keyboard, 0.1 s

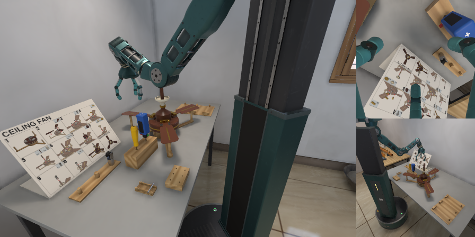R -249 234 824, 0 100 -4, -11 -4 -99, 102, tips 0 -59 152, 51 29 153, -51 30 153. Base. Camera 1249, -1 41 91, 100 3 0

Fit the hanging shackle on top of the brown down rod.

> a12 f7 s17 q1
